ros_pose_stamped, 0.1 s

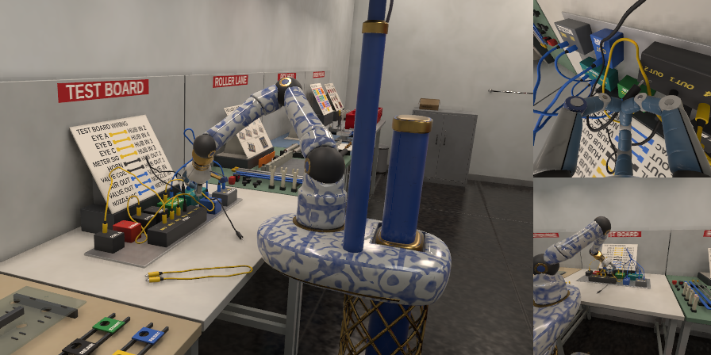R 557 -177 136, 41 -56 -72, 48 81 -35, 0, tips 0 -7 133, 6 3 129, -5 9 135. Base. Camera -198 1274 597, 31 -92 -25, -94 -33 5
pose: {position: {x: 0.5567, y: -0.1767, z: 0.1360}, orientation: {x: 0.186, y: 0.909, z: -0.249, w: 0.276}}
gripper: {position: 0.0004}
thumb: {thumb_x: 0.0000, thumb_y: -0.0070, thumb_z: 0.1332}
index: {index_x: 0.0065, index_y: 0.0035, index_z: 0.1291}
middle: {middle_x: -0.0050, middle_y: 0.0089, middle_z: 0.1346}
base: {forward: 0.0000, left: 0.0000, turn_left: 0.000}

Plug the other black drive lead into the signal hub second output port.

pose: {position: {x: 0.5673, y: -0.1754, z: 0.1210}, orientation: {x: 0.183, y: 0.906, z: -0.254, w: 0.285}}
gripper: {position: 0.0025}
thumb: {thumb_x: 0.0000, thumb_y: 0.0077, thumb_z: 0.1214}
index: {index_x: -0.0055, index_y: -0.0033, index_z: 0.1197}
middle: {middle_x: 0.0116, middle_y: -0.0074, middle_z: 0.1154}
base: {forward: 0.0001, left: 0.0000, turn_left: 0.000}
